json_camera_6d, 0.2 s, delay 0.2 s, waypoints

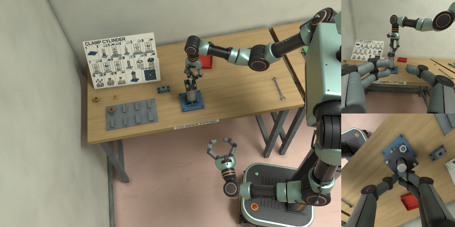R 126 -198 1632, 9 54 84, -88 -36 33, 0, tips 0 -8 145, 12 7 147, -12 8 147. L 222 118 1380, -17 -87 46, 98 -19 2, 29, tips 0 24 129, 12 -23 131, -12 -23 131. Base. Camera 2317, -9 -54 -84
{"right": {"position": [0.126, -0.198, 1.632], "rotation": [-0.474, 0.761, -0.442, -0.876, -0.356, 0.325], "gripper": 0.000, "thumb": [0.000, -0.008, 0.145], "index": [0.012, 0.007, 0.147], "middle": [-0.012, 0.008, 0.147]}, "left": {"position": [0.222, 0.118, 1.380], "rotation": [-0.072, -0.451, -0.889, 0.982, -0.188, 0.016], "gripper": 0.029, "thumb": [0.000, 0.024, 0.129], "index": [0.012, -0.023, 0.131], "middle": [-0.012, -0.023, 0.131]}, "base": [0.000, 0.000, 0.000]}

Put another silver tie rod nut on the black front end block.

{"right": {"position": [0.126, -0.196, 1.635], "rotation": [-0.476, 0.760, -0.441, -0.875, -0.359, 0.326], "gripper": 0.000, "thumb": [0.000, -0.002, 0.143], "index": [0.012, 0.002, 0.145], "middle": [-0.012, 0.003, 0.145]}, "left": {"position": [0.222, 0.117, 1.380], "rotation": [-0.071, -0.451, -0.889, 0.982, -0.188, 0.017], "gripper": 0.029, "thumb": [0.000, 0.024, 0.129], "index": [0.012, -0.023, 0.130], "middle": [-0.012, -0.023, 0.130]}, "base": [0.000, 0.000, 0.000]}
